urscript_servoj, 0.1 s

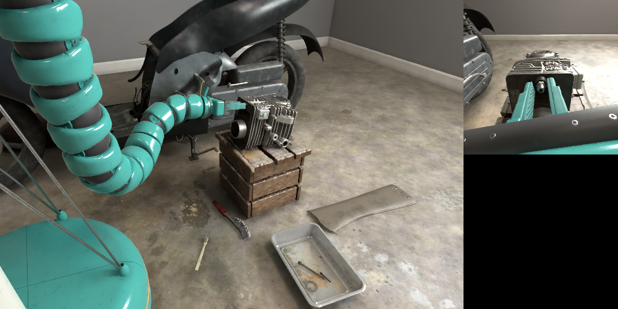R joints -10 3 1 26 -60 -20 -135, 698 -298 433, 75 -63 -19, -60 -77 20, 22. Torso joints 229. Camera -267 -632 884, 79 30 -54, 35 -94 0
servoj([-0.1744, 0.0449, 0.0124, 0.4521, -1.0553, -0.3431, -2.3584])
rq_move(204)
set_torso([0.229])

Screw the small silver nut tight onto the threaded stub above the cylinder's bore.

servoj([-0.1738, 0.0445, 0.0125, 0.4530, -1.0505, -0.3438, -2.3658])
rq_move(236)
